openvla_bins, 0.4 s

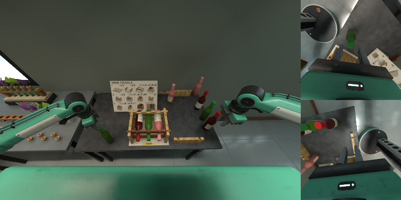R 397 122 558, 0 65 76, 2 76 -65, 23. L -321 147 593, 0 65 76, -45 -68 58, 48. Base. Head 0 49. Camera 826, 0 -65 -76

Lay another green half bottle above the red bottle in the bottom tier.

127 128 128 128 128 128 52 128 151 155 128 128 128 112 128 128 128 128 128
